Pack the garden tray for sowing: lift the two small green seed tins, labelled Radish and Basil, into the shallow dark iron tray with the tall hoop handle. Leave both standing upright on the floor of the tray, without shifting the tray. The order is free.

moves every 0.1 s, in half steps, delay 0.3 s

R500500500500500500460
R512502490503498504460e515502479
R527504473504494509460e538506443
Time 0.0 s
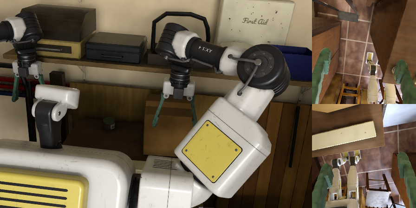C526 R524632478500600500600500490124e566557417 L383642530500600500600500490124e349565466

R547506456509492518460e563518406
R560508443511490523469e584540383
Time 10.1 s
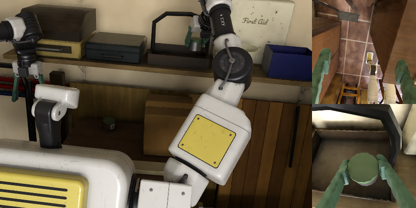C526 R545580561489567573599500514047e556567444 L383642530500600500600500490124e349565466

R496544530
R498542517
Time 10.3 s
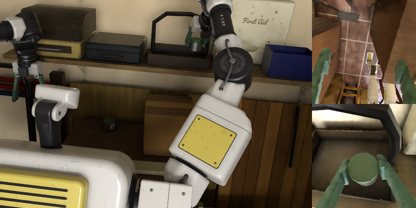C526 R545580562489567573599500514047e556568445 L383642530500600500600500490124e349565466

R501536507
R501526503
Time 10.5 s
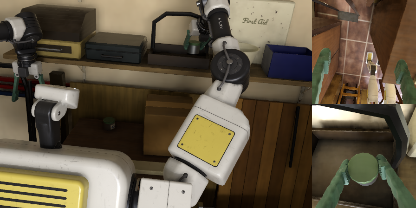C526 R544585566489567573599500514047e556570448 L383642530500600500599500490124e349565466

R499520502
R499514502
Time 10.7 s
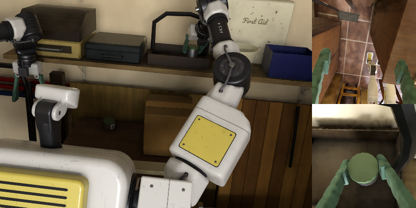C526 R544590569489567573599500514047e558573449 L383642530500600500599500490124e349565466

R499510502500500500516
hold
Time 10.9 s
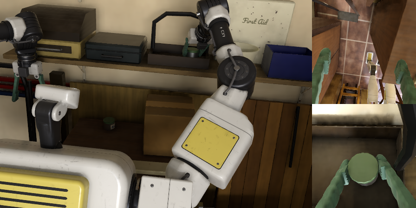C526 R544593569489567573599500514047e561575449 L383642530500600500600500490124e349565466

hold
R500500500
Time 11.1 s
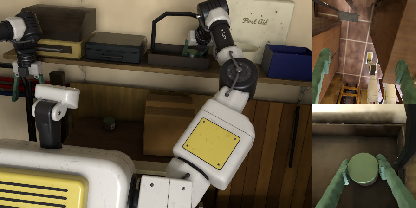C526 R544595569489567573599500514047e562576449 L383642530500600500600500490124e349565466

hold
hold
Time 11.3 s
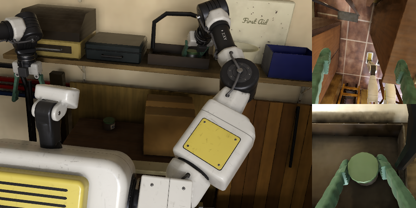C526 R544595569489567573599500514054e562576449 L383642530500600500600500490124e349565466

R503474490
R503450477
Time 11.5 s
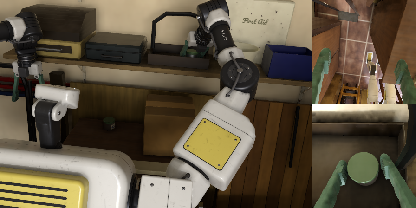C526 R544595569489567573599500514063e563576449 L383642530500600500600500490124e349565466

R489440454504498500500
R476448436509498500500
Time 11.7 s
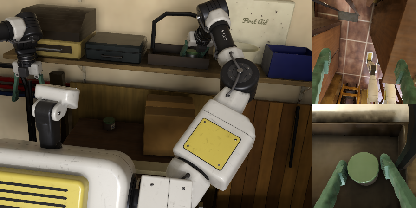C526 R544595569489567573599500514063e563576449 L383642530500600500600500490124e349565466

R465460427513496502500
R456472427513494505500
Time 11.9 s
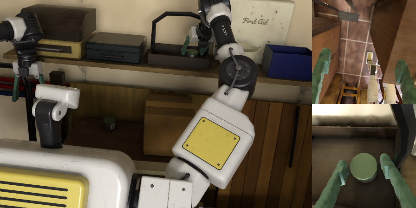C526 R544589566489567574599500514063e561574448 L383642530500600500599500490124e349565466

R443488426513492505500
R430498425514490503517
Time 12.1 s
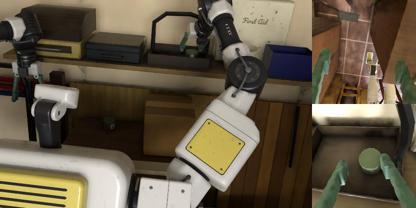C526 R541583559489563576599500515063e565573443 L383642530500600500600500490124e349565466

R422510425514492503500
R417522429513492505500
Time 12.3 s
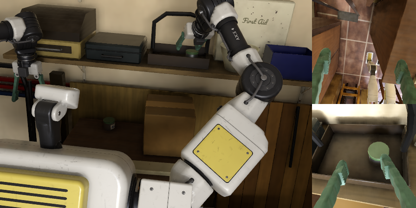C526 R536581551486559580599500517063e572574437 L383642530500600500600500490124e348565466

R415536437509492504500
R414550448507492504500
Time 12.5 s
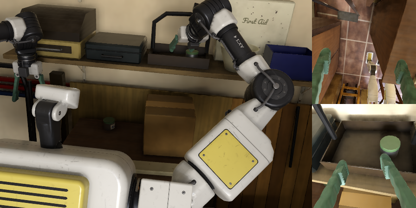C526 R528581543483554583598499520063e578577433 L383642530500600500599500490124e349565466

R413560459e496504507
R417572469e485496517
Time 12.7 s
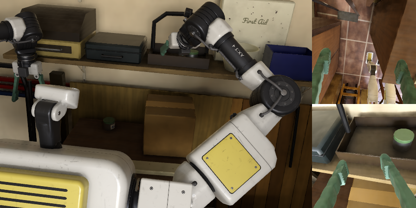C526 R519583535481549585598499522065e582579431 L383642530500600500600500490124e349565466

R420578480e476496530
R424582491496498500500e468498542
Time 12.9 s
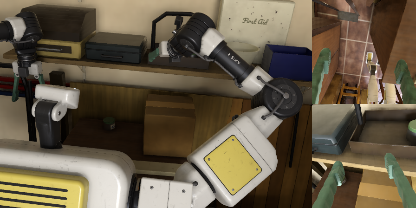C526 R510589530479546586597500524080e583581431 L383642530500600500600500490124e349565466

R430588501492498498500e460500549
R435590510492498498500e453502553
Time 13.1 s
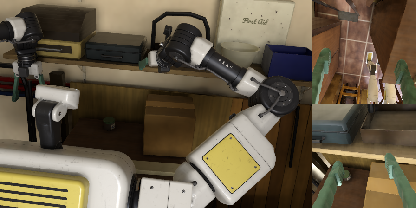C526 R501596527479546586597500524080e582581433 L383642530500600500600500490124e349565466

R437592518490500497500e449506557
R439592523490500497500e443510559
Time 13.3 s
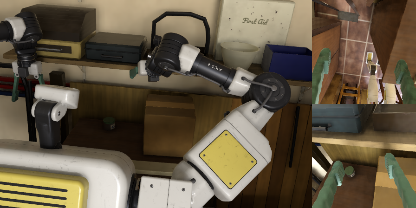C526 R493605527478548585597500525080e578580437 L383642530500600500600500490124e349565466

R444594528488500496500e443518559
R446592531487502498500e443524559
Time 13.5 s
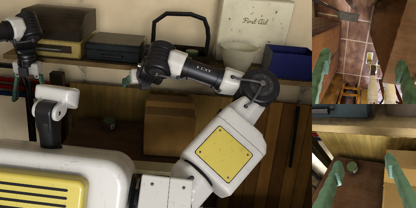C526 R487615528479551584597500525080e573580443 L383642530500600500600500490124e349565466

R450592537487502498500e443530559
R451590540490500497500e445534555
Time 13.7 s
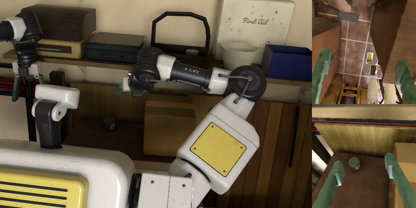C526 R480625531480554582597500525080e567581449 L383642530500600500599500490124e349565466

R452590543490498497500e447542552
R454590546490498497500e449546548
